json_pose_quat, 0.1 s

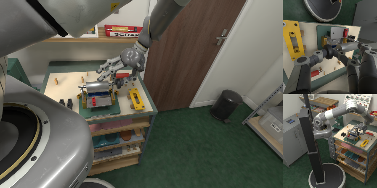R 523 102 966, -33 34 -88, -61 63 47, 12, tips 0 -21 174, 30 95 177, 0 14 178, -30 95 176. Base. Camera 65 -191 1374, 70 26 -66, 45 -88 13
{"arm": {"position": [0.523, 0.102, 0.966], "rotation": [0.092, 0.364, -0.899, -0.226], "gripper": 0.012, "thumb": [0.000, -0.021, 0.174], "index": [0.030, 0.095, 0.177], "middle": [0.000, 0.014, 0.178], "ring": [-0.030, 0.095, 0.176]}, "base": [0.000, 0.000, 0.000]}

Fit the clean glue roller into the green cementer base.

{"arm": {"rotation": [0.094, 0.364, -0.898, -0.230], "gripper": 0.000, "thumb": [0.000, 0.006, 0.162], "middle": [0.000, -0.029, 0.150], "ring": [-0.030, 0.094, 0.177]}}
